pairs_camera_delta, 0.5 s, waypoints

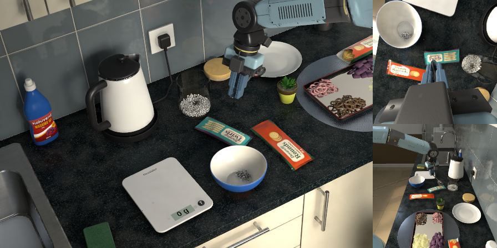R 134 -88 1678, -16 83 53, -83 -40 38, 11. Camera 1245, -8 -74 -67

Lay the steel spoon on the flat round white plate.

position x=+59 y=-81 z=+156 rotation rx=+4.1 ry=+2.0 rz=-1.4 grip=-11
